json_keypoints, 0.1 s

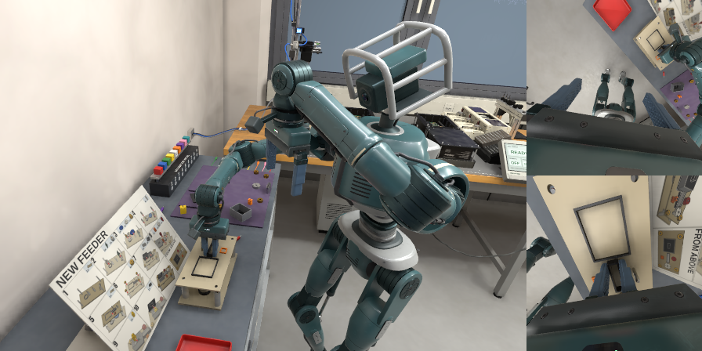R 505 -130 99, -1 0 -100, 84 -54 0, 19. L 404 104 476, 0 0 -100, 0 -100 0, 110. Base. Camera 721 656 824, -39 -79 -48, -91 41 5
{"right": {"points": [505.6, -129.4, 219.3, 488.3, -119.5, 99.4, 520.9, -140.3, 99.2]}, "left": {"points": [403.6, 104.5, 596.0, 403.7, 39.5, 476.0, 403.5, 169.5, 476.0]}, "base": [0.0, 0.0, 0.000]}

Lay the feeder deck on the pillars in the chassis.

{"right": {"points": [504.5, -129.0, 217.9, 495.3, -123.9, 97.9, 512.1, -134.6, 97.8]}, "left": {"points": [403.2, 104.7, 595.9, 403.4, 39.7, 475.9, 403.2, 169.7, 475.9]}, "base": [0.0, 0.1, 0.000]}
